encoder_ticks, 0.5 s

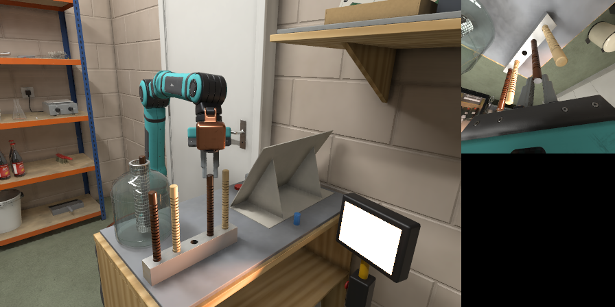R joints 12 8 81 -8 73 23, 784 -178 246, 28 -19 -94, 56 83 0, 18. Camera 1347 -599 517, -72 63 -29, 65 76 1
2180,2133,2974,1959,2873,2315,18

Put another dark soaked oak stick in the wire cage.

2181,2141,2909,1961,2930,2306,9
